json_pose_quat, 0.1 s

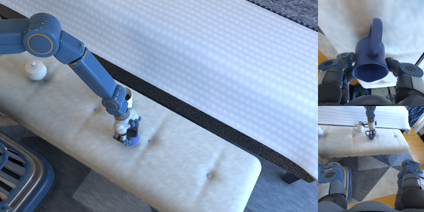R 409 -34 793, 23 76 -61, 97 -19 12, 115, tips 0 -72 116, 15 70 117, -15 70 117. L 547 432 521, 28 1 -96, 6 100 3, 49, tips 0 36 115, 16 -37 117, -16 -35 117. Camera 848 -15 1667, -20 46 -87, 86 51 7
{"right": {"position": [0.409, -0.034, 0.793], "rotation": [0.237, -0.676, -0.589, -0.375], "gripper": 0.115, "thumb": [0.000, -0.072, 0.116], "index": [0.015, 0.070, 0.117], "middle": [-0.015, 0.070, 0.117]}, "left": {"position": [0.547, 0.432, 0.521], "rotation": [0.139, 0.034, 0.990, 0.012], "gripper": 0.049, "thumb": [0.000, 0.036, 0.115], "index": [0.016, -0.037, 0.117], "middle": [-0.016, -0.035, 0.117]}}

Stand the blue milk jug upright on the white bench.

{"left": {"position": [0.547, 0.432, 0.520], "rotation": [0.140, 0.034, 0.990, 0.013], "gripper": 0.035, "thumb": [0.000, 0.021, 0.110], "index": [0.015, -0.022, 0.113], "middle": [-0.015, -0.022, 0.113]}}
